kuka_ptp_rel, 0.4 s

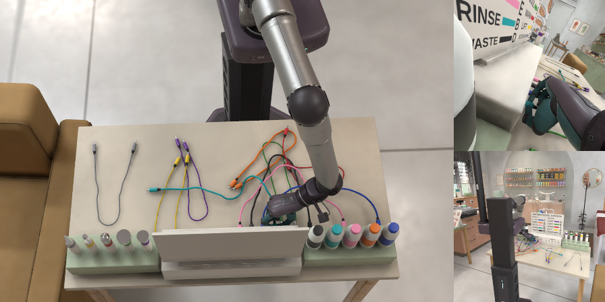R joints -3 91 13 76 92 -66 6, 535 -72 831, 25 -28 -93, -18 -95 24, 1, tips 17 35 106, 18 57 109, 7 45 62, -10 43 56, -22 42 51. Torso joints 914. Base. Camera 1097 -319 2581, -44 8 -90, 22 98 -1

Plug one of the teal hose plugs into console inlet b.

PTP_REL {A1 0.06, A2 0.24, A3 0.17, A4 -1.31, A5 0.33, A6 -0.18, A7 -1.19}
GRIP(0.0)
SET_thumb({thumb_x -1.0, thumb_y 0.0, thumb_z 0.0})
